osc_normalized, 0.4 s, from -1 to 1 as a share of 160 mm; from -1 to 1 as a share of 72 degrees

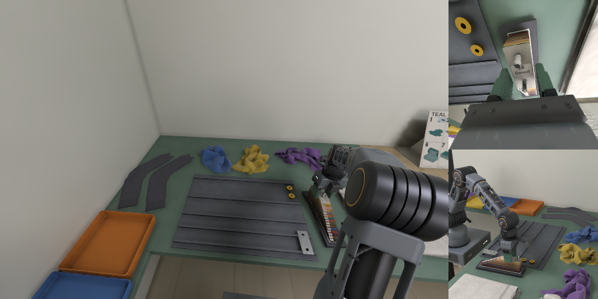R 506 -166 87, 0 0 -100, 10 -100 0, 44. Base. Camera 27 176 628, 80 9 -60, 11 -99 0

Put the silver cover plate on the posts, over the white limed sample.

[-0.004, 0.007, 0.137, 0.000, 0.000, 0.000, 0.06, 0.000, 0.000, 0.000]
